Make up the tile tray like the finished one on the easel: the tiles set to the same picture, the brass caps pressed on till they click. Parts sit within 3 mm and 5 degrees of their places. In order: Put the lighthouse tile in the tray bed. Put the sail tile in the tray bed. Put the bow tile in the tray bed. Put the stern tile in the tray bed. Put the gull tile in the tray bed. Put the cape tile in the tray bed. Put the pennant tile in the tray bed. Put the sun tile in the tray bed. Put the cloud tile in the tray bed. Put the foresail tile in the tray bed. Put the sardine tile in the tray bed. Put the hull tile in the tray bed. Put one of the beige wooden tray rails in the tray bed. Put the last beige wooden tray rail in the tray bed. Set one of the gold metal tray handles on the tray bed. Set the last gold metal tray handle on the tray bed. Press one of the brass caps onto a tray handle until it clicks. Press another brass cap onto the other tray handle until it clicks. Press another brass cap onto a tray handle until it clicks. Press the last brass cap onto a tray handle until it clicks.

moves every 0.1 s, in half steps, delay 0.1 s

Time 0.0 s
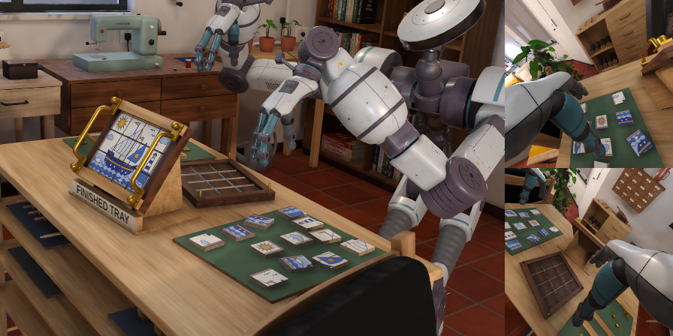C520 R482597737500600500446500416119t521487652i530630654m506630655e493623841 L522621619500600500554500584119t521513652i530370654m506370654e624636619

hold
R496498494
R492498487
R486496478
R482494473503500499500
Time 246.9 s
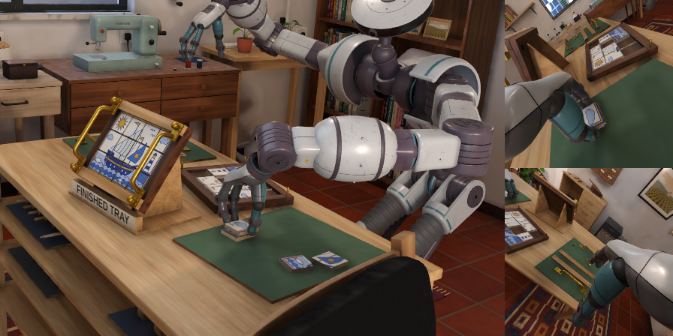C520 R465605816500600500428500431119t521486652i530630654m506630655e522604928 L505669623499600500565500424054t520481653i530407654m506407654e628612623

L500502500
hold
hold
hold
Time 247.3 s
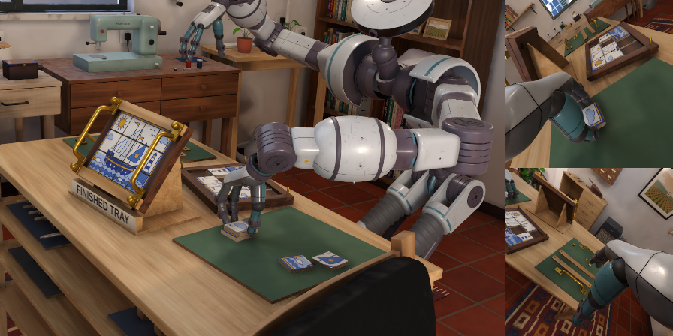C520 R465605816500600500428500431119t521486652i530630654m506630655e522604928 L505669623499600500565501424057t520483653i530406655m506406654e628612623

Lt500497500i500502500m500502500
Lt500499500i500500501m500501500
Lt500501500i500499500m500499500
hold
Lt500501500i500499500m500499500
Lt500501500i500498500m500498500
Lt500502500i500498500m500498500
hold
Lt500501500i500498500m500498500
Lt501499500m500498500
Lt501498500
L501502502m500499500
hold
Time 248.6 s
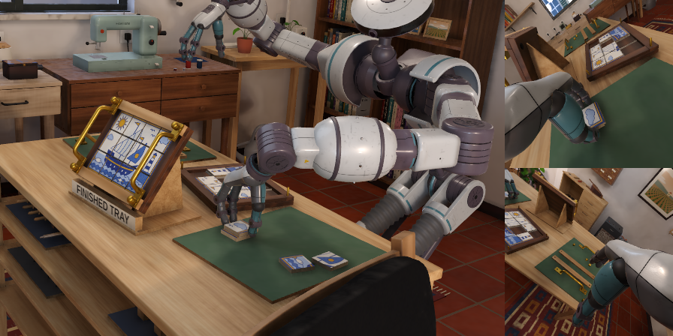C520 R465605816500600500428500431119t521486652i530630654m506630655e522604928 L505669623499600500565501424061t521483653i530403655m506402655e628612623

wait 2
Lt500496500i500504500m500504500
Lt500495500i500505500m500505500
Lt500495500i500505500m500505500
L500502500t500499500i500501500m500501500
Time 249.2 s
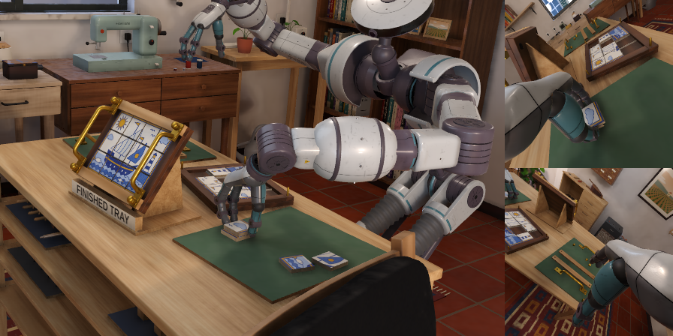C520 R465605816500600500428500431119t521486652i530630654m506630655e522604928 L505669623499600500565501424055t521481653i530406655m506406655e629612623

Lt501496500i500502500
Lt501493499i500503499m500501499
hold
Li500505499m500503499
L500500500m500503500
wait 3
L500496500
L500492500
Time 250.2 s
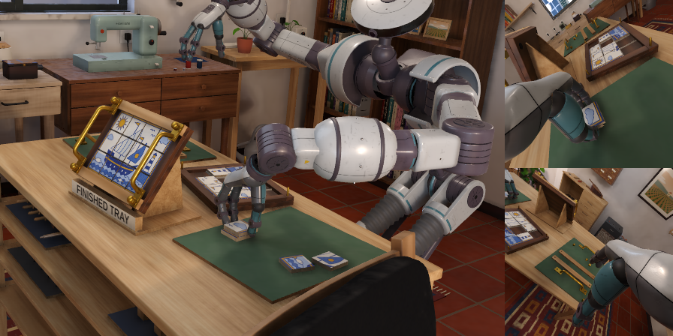C520 R465605816500600500428500431119t521486652i530630654m506630655e522604928 L505670623499600500565500424054t521480653i530406654m506406655e629612623

L500486500
L500482500
L500480503
L501480507500498500500
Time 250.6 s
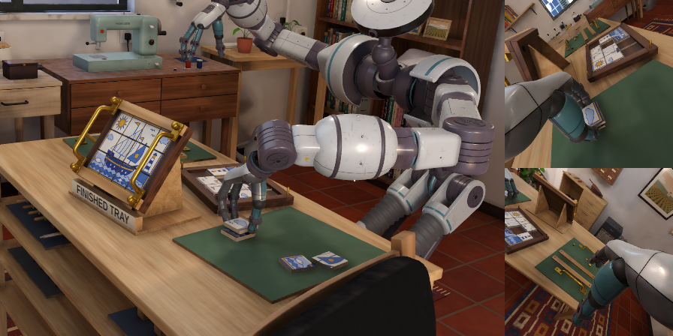C520 R465605816500600500428500431119t521486652i530630654m506630655e522604928 L505667623499600500565501424054t521481653i530406654m506406655e629611623

L502482516500494500500
L503488523500492500500
L502494532500486500500
L503496536500478500500e528488496
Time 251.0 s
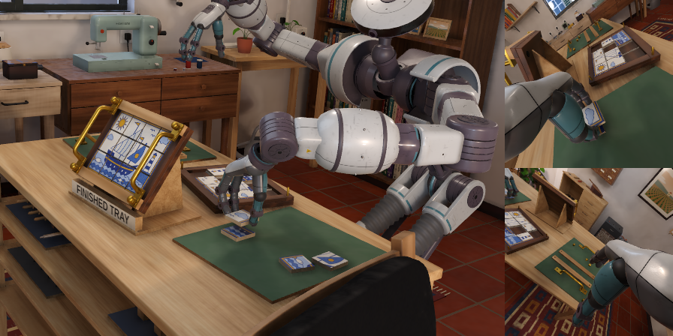C520 R465605816500600500428500431119t521486652i530630654m506630655e522604928 L506664627499600500569500428054t521481653i530406654m506406655e632610622

L502498539501472502500e535486496
L505498539501468502500e538486496
L504500538500466500500e533488497
L504498538500466500500e532486498
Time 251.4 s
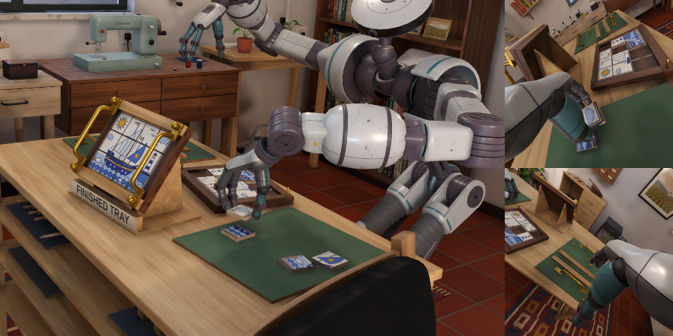C520 R465605816500600500428500431119t521486652i530630654m506630655e522604928 L506663634499600500581500441054t521481653i530406654m506406655e637608622

L504500540501466502500e527484499
L504498540500466503500
L504500540498466501500
L502500539500466500500t499493499i499504500
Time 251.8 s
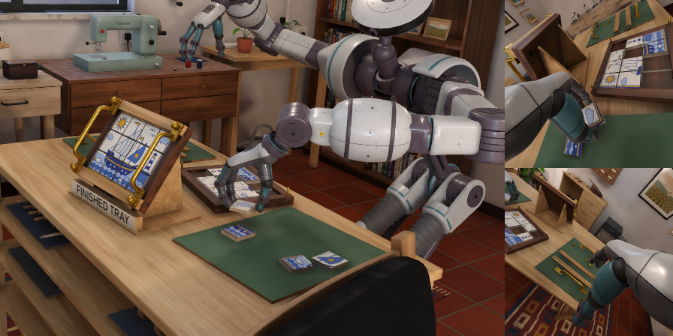C520 R465605816500600500428500431119t521486652i530630654m506630655e522603928 L507663643499600499594500467054t521481653i530406654m506406655e644603622

L501500540501466502500
L500498538500464503500
L500502538500464500500e491482502
L498502540500466500500
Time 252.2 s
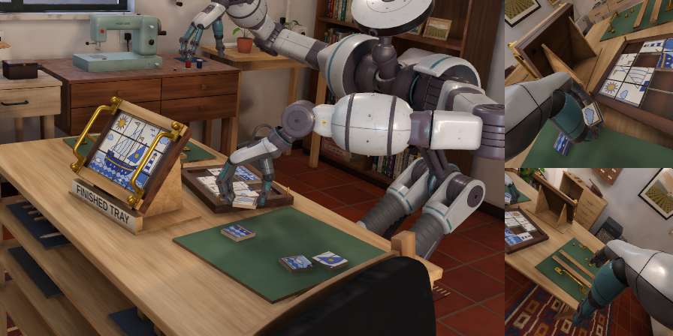C520 R465605815500600500428500431119t521486652i530630654m506630655e522604928 L507663652499600499600501493054t520480653i530406655m506406655e644601622

L495498539498466501500
L495498539498466501500
L494498538500466500500
L492500539499464498500e460486504
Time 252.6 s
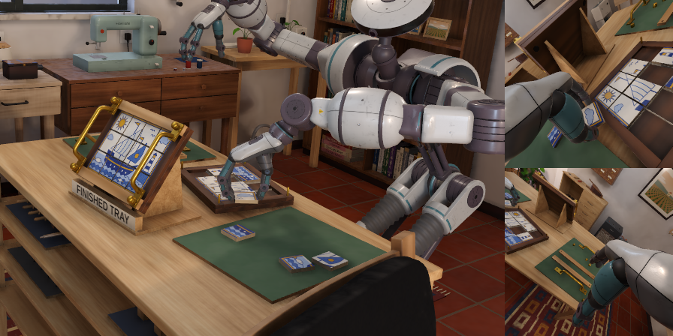C520 R465605816500600500428500431119t521486652i530630654m506630655e522604928 L506663659499600499599501515054t520480653i530406655m506406655e640599622

L491498540499464498500e448484508
L488498540498466501500e445488510
L487498538498466501500e440490511
L488498537499466498500e437490514
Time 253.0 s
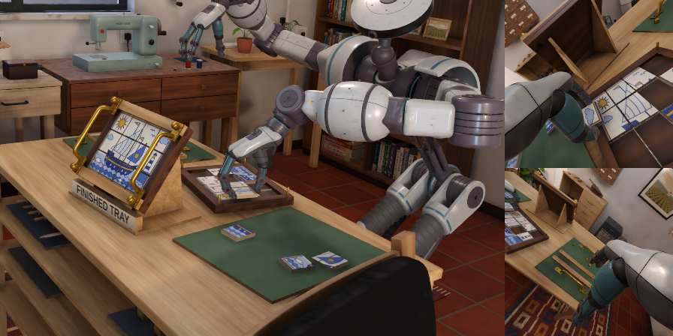C520 R465605816500600500428500431119t521486652i530630654m506630655e521604927 L504663668499600498590502543054t520480653i530406655m506406655e628596624

L487502538499466498500e430490517
L483498536499464498500
L486506537499464498500
L480498536499466498500
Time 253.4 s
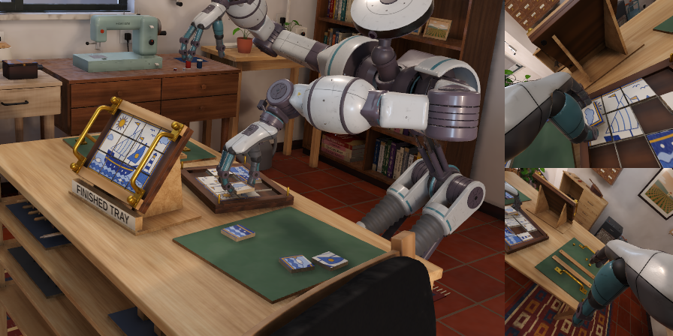C520 R465605816500600501428500431119t521486652i530630654m506630655e521605927 L502664675500600498578501563054t520480653i530406655m506406655e617595626

L481502535499466498500
L480500533499466498500e425490534
L479500534499466498500e425490534
L479500534499466498500e426490538
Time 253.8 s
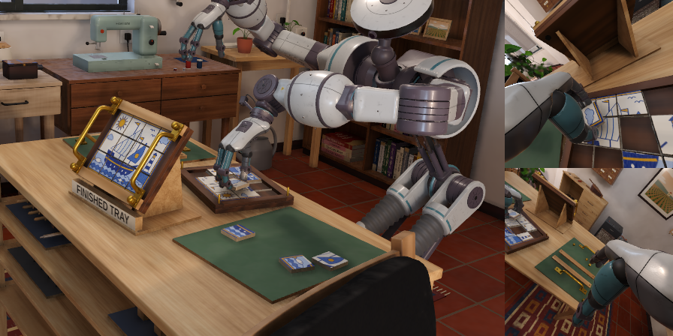C520 R465605815500600500428500431119t521486652i530630654m506630655e522603928 L497663683500600498556501583054t520480653i530406655m506406655e598593634

L479506532499464496500
L472492532499466498500
Re500504500 L475502533499466498500t501494500e432486546
L473498531499466498500e433462550
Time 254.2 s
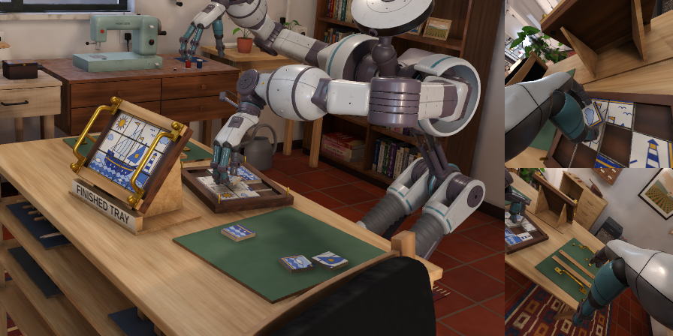C520 R465605816500600501428500431119t521486652i530630654m506630655e522603928 L493663689502600498536501593054t520480653i530406655m506406655e587594640

L475496530499466498500e438458554
L475498530500466500500e443462554
L475498530500464500500e446458557
L478504530499464498500e447466559
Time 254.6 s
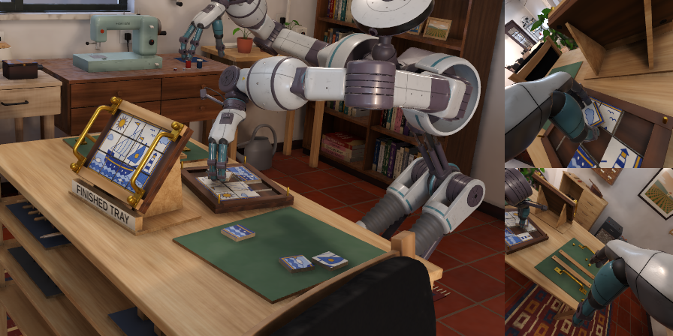C520 R465605816500600501428500431119t521486652i530630654m506630655e522604928 L487663697503600499507501600054t521480653i530406655m506406655e571584654

L475496530499466498500e451462561
L475496530499466498500e454470559
L477498528500466500500e456484554
L477500528500468500500e459486555
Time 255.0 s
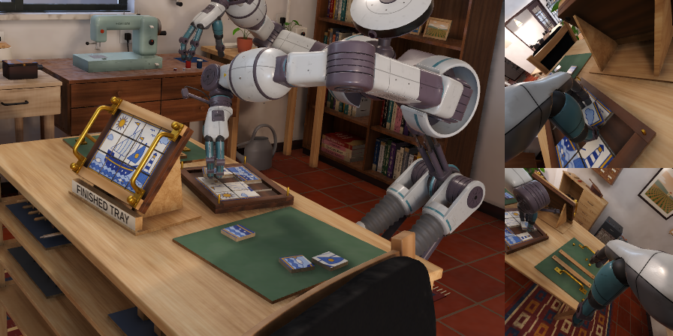C520 R465605816500600500428500431119t521486652i530630654m506630655e522604928 L482663703503600499481501598054t521481653i530406655m506406655e561578666

L475500527499472498500e462486555
L473498527499476498500e465494550
L477500526500482500500e473504537
L482502522500488500500e480508526
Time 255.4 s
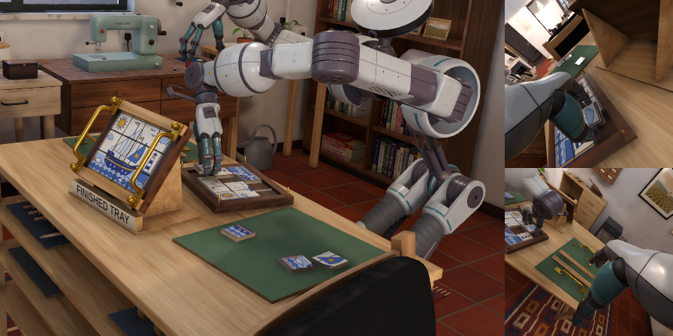C520 R465605816500600501428500431119t521486652i530630654m506630655e521604927 L477663708504600500463502593054t521481653i530406655m506406655e555577675

L488504514500494500500
L492510509500498500500
L495512504501498502500
L498510501
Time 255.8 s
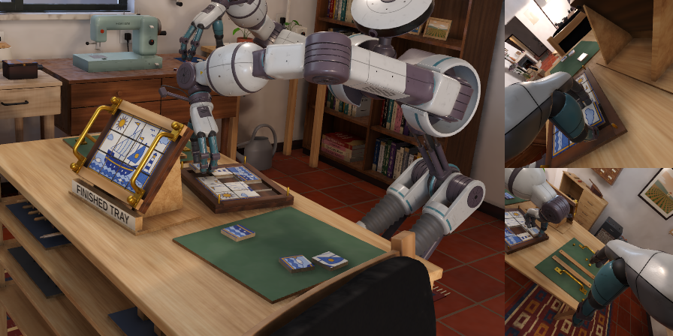C520 R465605816500600500428500431119t521486652i530630654m506630655e522604928 L474665712504600500457502590054t521481653i530406655m506406655e551579679

L500508500
L500506500
hold
hold
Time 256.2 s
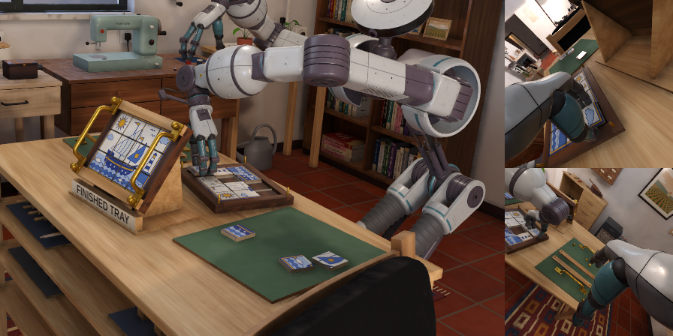C520 R465605815500600500428500431119t521486652i530630654m506630655e522604928 L474666712504600500457501590054t521481653i530406655m506406655e551580679

hold
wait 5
L499500498
hold
L499500498501500502500
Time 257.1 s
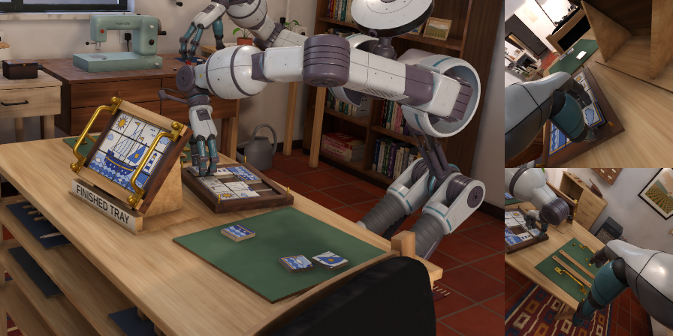C520 R465605816500600500428500431119t521486652i530630654m506630655e522604928 L473667712504600500457501590054t521481653i530406655m506406655e551580679

hold
hold
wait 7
L498498501
hold
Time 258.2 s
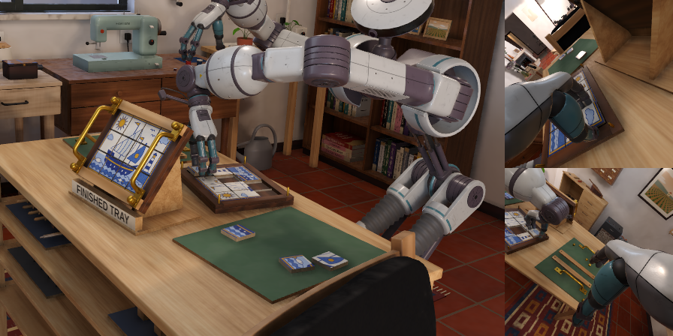C520 R465605816500600500428500431119t521486652i530630654m506630655e522604928 L473666712503600501457500590054t521480653i530406655m506406655e551580678

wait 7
Lt500496500i501502500m500501500
Lt500499500i500501500m500501500
Lt500501500i500499500m500499500
hold
Lt500501500i500499500m500498500
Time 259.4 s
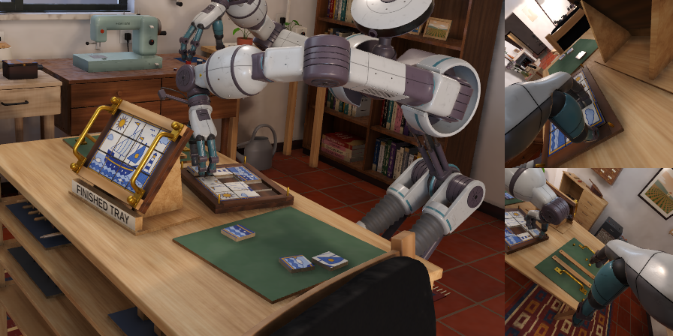C520 R465605816500600500428500431119t521486652i530630654m506630655e522604928 L473666712503600501457500590056t521482653i530405655m506405655e551580678

Lt500503500i500496500m500496500
Lt501506500i500493500m500493500
Lt501504500
hold
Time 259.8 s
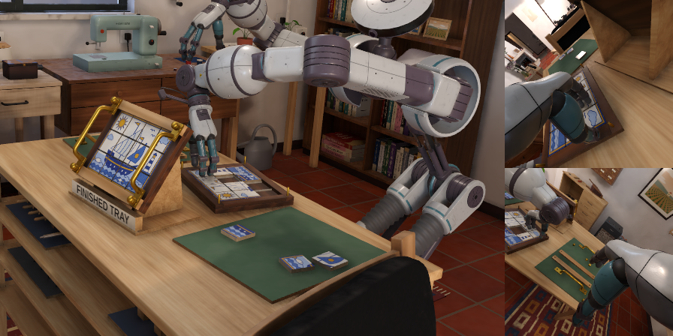C520 R465605816500600500428500431119t521486652i530630654m506630655e522604928 L473666712503600501457500590067t521486653i530399655m505399655e551580678

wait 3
L500498500
L500494500
L500486500
L500482500
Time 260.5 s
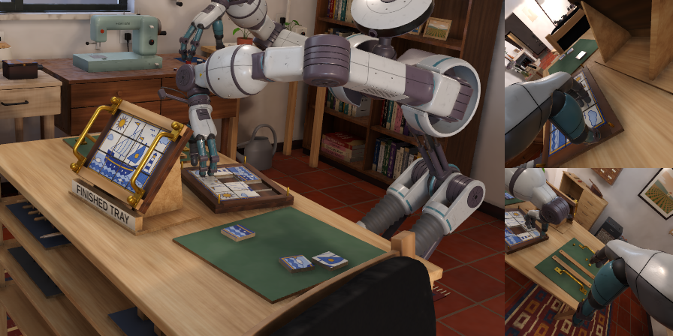C520 R465605816500600500428500431119t521486652i530630654m506630655e522604928 L473666712503600501457500590068t521486653i530398655m505398655e551580678

L502476499
L505472496
L511474489
L515480480500498500500e517480486
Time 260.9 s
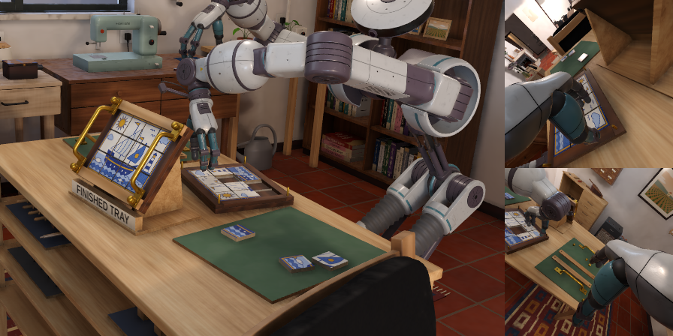C520 R465605816500600500428500431119t521486652i530630654m506630655e522604928 L474661711503600501457500590068t521486653i530398655m505398655e552577678

L523488472
L533494464500498500500
L540496454500496500500
L545500447e541482458
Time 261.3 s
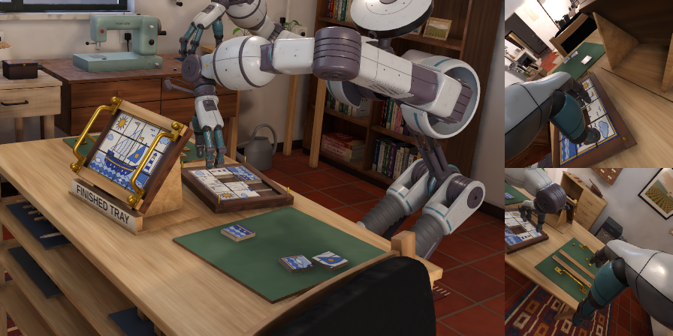C520 R465605816500600500428500431119t521486652i530630654m506630655e521604927 L480658705502600501456500590068t521486653i530398655m505398655e559574670

L551500442499496498500e547458466
L559496439499494498500e553458464
L561496435500492500500e560474453
L561498429500494500500e564490445
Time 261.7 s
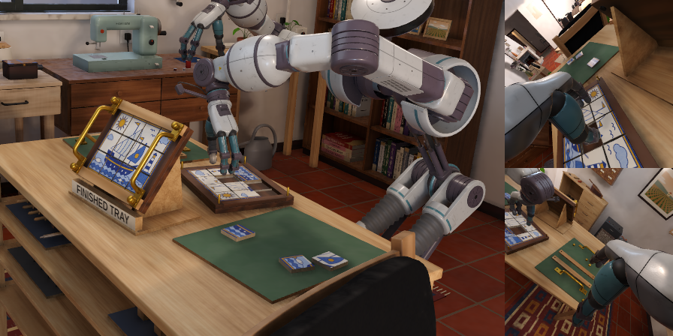C520 R465605816500600500428500431119t521486652i530630654m506630655e522604928 L489657694502600500453501588068t521486653i530398655m505398655e567567664

L562498426500494500500e565492447
L560500425500494500500e566496448
L559498426499494498500e566498451
L556498426499494498500e564500455
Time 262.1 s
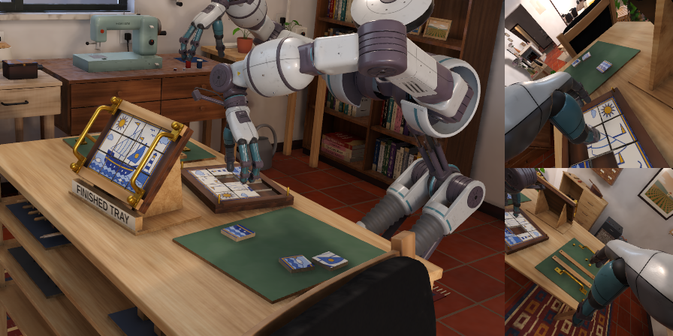C520 R465605815500600500428500431119t521486652i530630654m506630655e522604928 L504657676501600501448500586068t521486653i530398655m505398655e585566649

L553500425500492500500e565500460
L554504423500492500500e568516454
L552502421499494498500e568522454
L551500419499494498500e569516461
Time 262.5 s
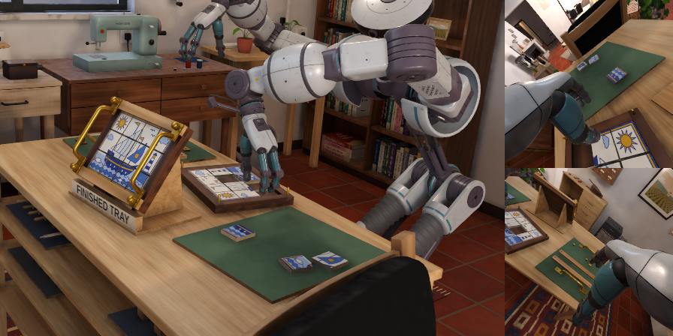C520 R465605816500600500428500431119t521486652i530630654m506630655e522604928 L515657662501600501445500583068t521486653i530398655m505398655e597567642

L550500421500494500500e568508467
L550502421500494500500e566508471
L545500421498494501500e563508476
L545504421497494500500e558512477
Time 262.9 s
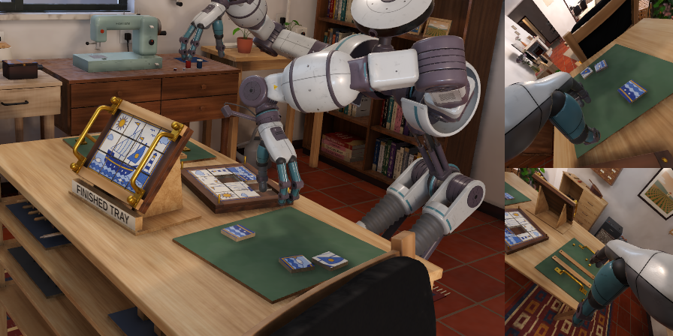C520 R465605816500600500428500431119t521486652i530630654m506630655e522604928 L527657643501600501441500580068t521486653i530398655m505398655e615570633

L542500421497494500500e558510480
L545500421500494500500e558510483
L548502422500494500500e559518482
L544496420498494501500e559524482
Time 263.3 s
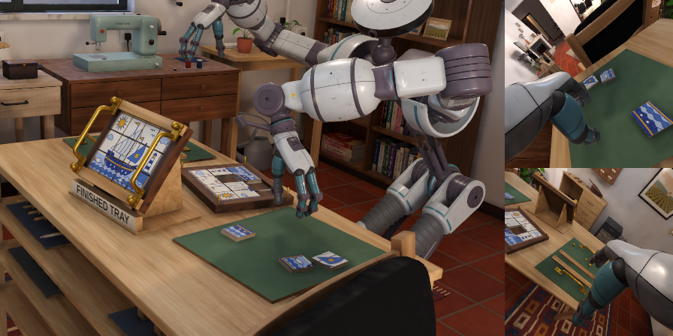C520 R465605816500600500428500431119t521486652i530630654m506630655e522604928 L536658626501600501437500578068t521486653i530398655m505398655e628573629

L546500419497494500500e556524484
L547504420497494500500e555534482
L542502427498494501500e550540483
L541504432500494500500
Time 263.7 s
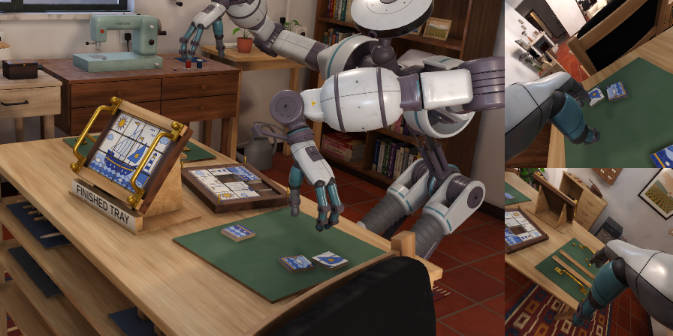C520 R465605816500600500428500431119t521486652i530630654m506630655e522604928 L545658611501600500434500575068t521486653i530398655m505398655e637578626

L536502439
L529500447497498500500
L521506458497498500500
L517514469498498501500
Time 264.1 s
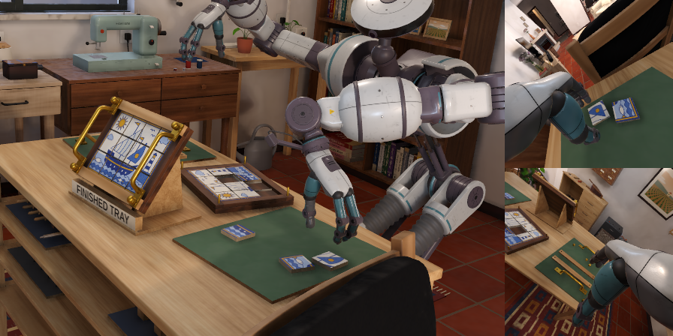C520 R465605816500600500428500431119t521486652i530630654m506630655e522604928 L554658596501600500432500573068t521486653i530398655m505398655e646584624

L510522480e507504499
L507528489
L502530496
L502530499
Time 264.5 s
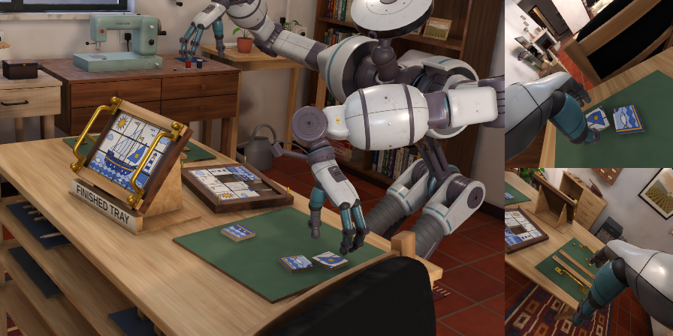C520 R465605816500600500428500431119t521486652i530630654m506630655e521604927 L555662592500600500431500573068t521486653i530398655m505398655e647585624

L501528502
L500522500
L500518500
L498514501
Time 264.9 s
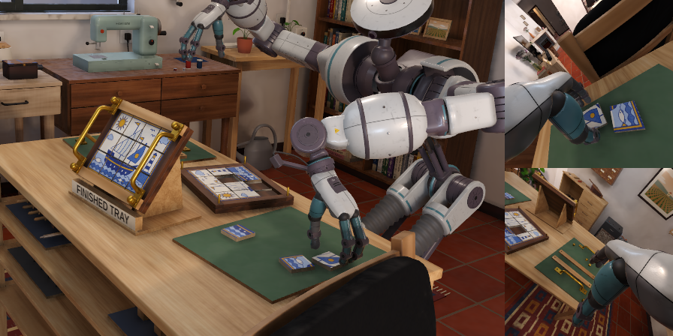C520 R465605816500600500428500431119t521486652i530630654m506630655e521604927 L556669592501600500431500573068t521486653i530398655m505398655e647588623

L500512503
L500508500
hold
hold
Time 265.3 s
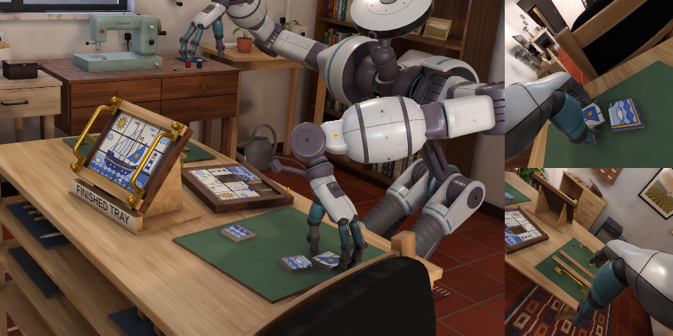C520 R465605816500600500428500431119t521486652i530630654m506630655e521604927 L555671592500600500431500573068t521486653i530398655m505398655e646588623

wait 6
L500502500t500495500i500503500m500504500
L502504499t500492500i500507500m500507500
L500504497t500489500i500510500m500510500
Lt500496500i500505500m500506500
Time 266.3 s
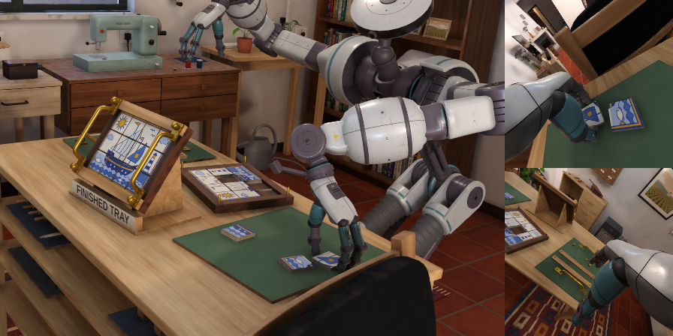C520 R465605816500600500428500431119t521486652i530630654m506630655e521604927 L556672592500600500431500573055t521480654i530404655m506404655e646589623

L500502500t500501500i500501500m500501500
L500504500t500497499i500502499m500501499
Lt501494499i500503499
hold
Lt501493500i500504500m500502500
Lt501494500m500503500
L500502500
hold
hold
L500502500
hold
L500500500
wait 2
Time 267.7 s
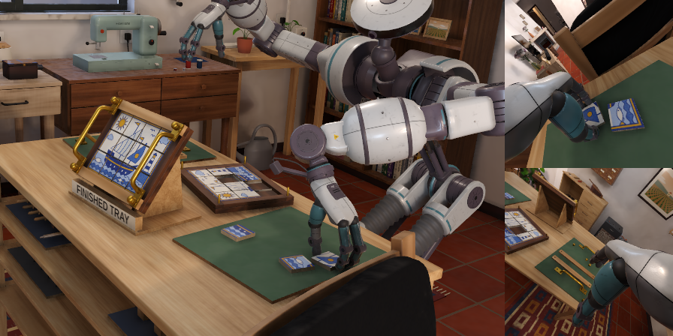C520 R465605816500600500428500431119t521486652i530630654m506630655e521604927 L556671592500600500431500573054t522480653i530406655m505405655e646589623

L500498500
Le496492501
L500498500
L500496500
L500496500
hold
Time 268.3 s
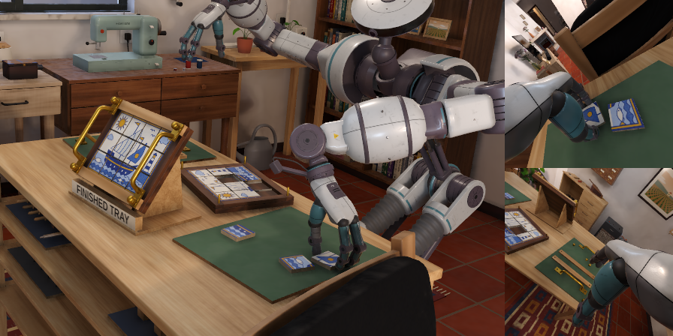C520 R465605816500600500428500431119t521486652i530630654m506630655e522604928 L556671592501600500431501573054t522480653i530406655m505406655e646588623

hold
hold
L500496500
L500494500
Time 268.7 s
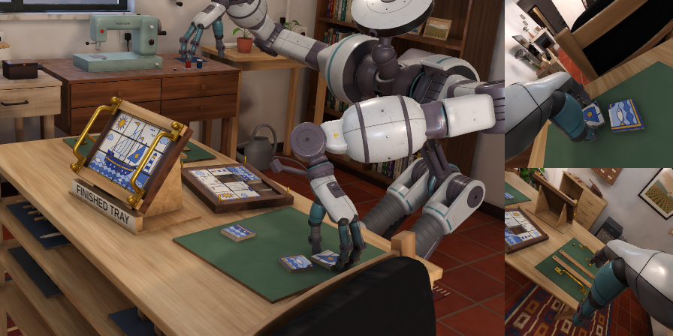C520 R465605816500600500428500431119t521486652i530630654m506630655e522604928 L555671592500600500431500573054t522480653i530406655m505406655e646587623

L502490499
L502490499
L497490500
L493492498
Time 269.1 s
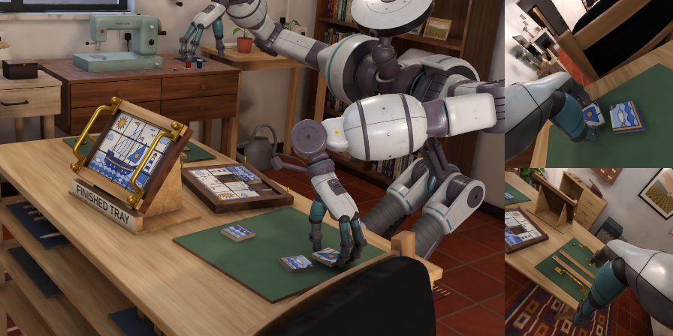C520 R465605816500600500428500431119t521486652i530630654m506630655e522604928 L556669592500600500431500573054t522480653i530406655m505406655e647587623

L486494495500502500500
L481498495500506500500
L477500493500510500500
L474500493500516500500
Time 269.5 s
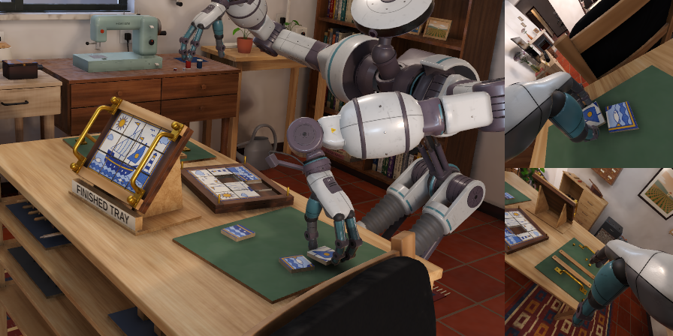C520 R465605816500600500428500431119t521486652i530630654m506630655e522604928 L552668591500600500434500575054t522480653i530406655m505406655e645587624

L473500491500520500500t499494499
L473500491500524500500e498516497
L473498491498524501500
L474498493498522501500
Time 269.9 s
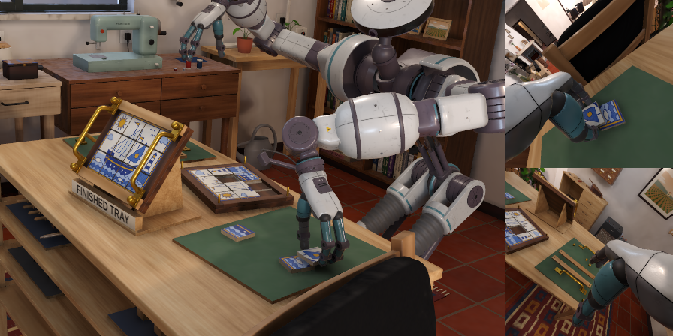C520 R465605816500600500428500431119t521486652i530630654m506630655e522604928 L546668589501600500448501585054t521480653i530406655m505405655e642589623

L472498494498516501500
L475498494498512501500
L481500495500508500500
L485502494
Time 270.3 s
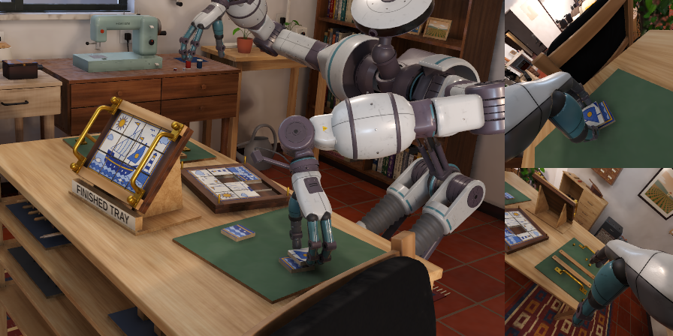C520 R465605816500600500428500431119t521486652i530630654m506630655e522604928 L541668587501600500456501590054t521480653i530406655m505405655e640589623

L492504496
L496504498500500503500
hold
L500502500
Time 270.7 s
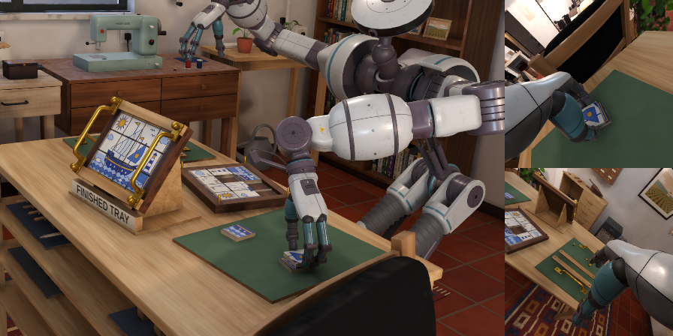C520 R465605815500600500428500431119t521486652i530630654m506630655e522604928 L539668587500600500457500590054t521480653i530406655m505405655e639589623

hold
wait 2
L500500500t501497500i500502500m500501500
Lt500499500i500501500m500501500
Lt500501500i500499500m500499500
